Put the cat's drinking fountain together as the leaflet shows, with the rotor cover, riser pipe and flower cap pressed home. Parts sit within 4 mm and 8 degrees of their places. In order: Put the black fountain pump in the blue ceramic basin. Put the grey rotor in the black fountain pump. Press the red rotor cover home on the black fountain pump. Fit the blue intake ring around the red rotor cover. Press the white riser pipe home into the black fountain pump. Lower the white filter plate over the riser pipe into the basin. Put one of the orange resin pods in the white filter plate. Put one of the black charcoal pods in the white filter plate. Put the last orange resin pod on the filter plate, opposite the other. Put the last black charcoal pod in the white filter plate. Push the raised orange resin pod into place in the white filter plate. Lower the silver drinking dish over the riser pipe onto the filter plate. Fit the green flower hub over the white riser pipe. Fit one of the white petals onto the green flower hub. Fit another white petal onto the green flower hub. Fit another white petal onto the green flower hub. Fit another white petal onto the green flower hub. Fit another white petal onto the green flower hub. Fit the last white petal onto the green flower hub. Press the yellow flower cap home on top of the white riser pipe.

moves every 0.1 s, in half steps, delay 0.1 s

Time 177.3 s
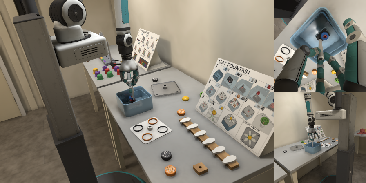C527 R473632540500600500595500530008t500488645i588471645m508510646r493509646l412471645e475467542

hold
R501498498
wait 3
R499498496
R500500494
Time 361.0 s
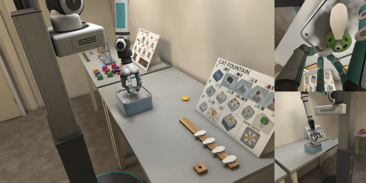C527 R477635528510597477596497526025t500484647i612464630m515522650r489516646l414472647e479473552

R499498497500502500500
R499496497
R501496498499498496500
R502498501498492493500
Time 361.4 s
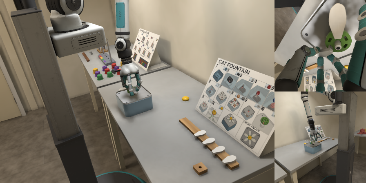C527 R477635528510597477597496525024t500486648i612464630m516523650r490515646l414472647e478473552

R500500500498490493500
R500500500498490493500
R501500498498494493500
R501500498
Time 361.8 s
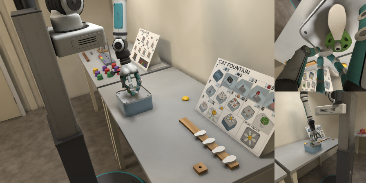C527 R477635529517596476594492532024t500486647i612464630m516523650r490514646l414472647e476474554

hold
hold
R497498497500498494500t500503499
R494498498499498485500t500504498
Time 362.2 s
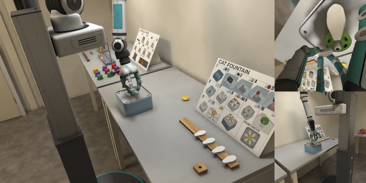C527 R478635529518595475594490532023t500486648i612464630m516523650r490514645l414472647e475475555

R492498498498500480500t500506497
R492500498498502480500t500508496
R492502498499504485500t500509496
R495502496501504492500t500509495
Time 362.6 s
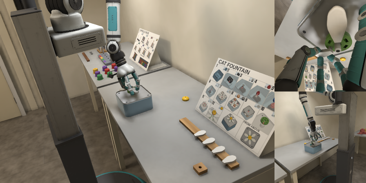C527 R476635529531591474592478532023t500487647i612464630m516524650r490514645l414472647e468477561

R497502497501504496500
R499502497501504498500
hold
hold
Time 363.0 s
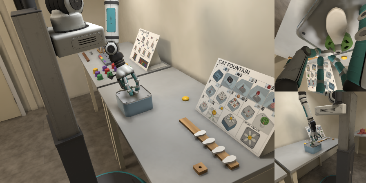C527 R476636529533590473592475530023t500490645i612464630m517526651r491514645l414472647e465479564

hold
Rt500496500m502503500r498502500
hold
Rt500496500m502503500
Rt500496500r498502500
